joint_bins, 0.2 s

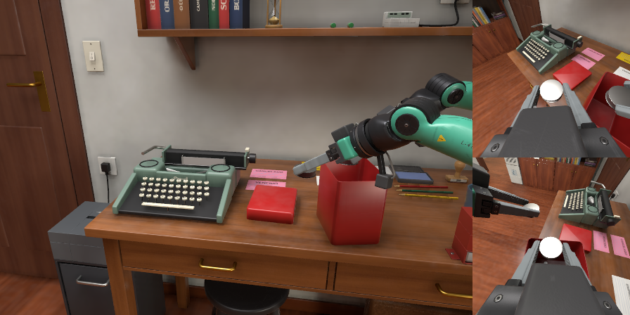R joints -39 -29 132 -14 -52 17, 267 -42 214, 72 34 -60, 42 -91 0, 46. L joints -18 -19 124 5 -51 -6, 345 71 213, 75 -31 -58, -39 -92 -1, 47. Torso joints 386. Base. Camera 205 765 497, 38 -85 -36, -92 -40 -1

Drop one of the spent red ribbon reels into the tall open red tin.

132 123 131 129 129 124 117 116 129 128 122 128 136 119 128 128 128 128
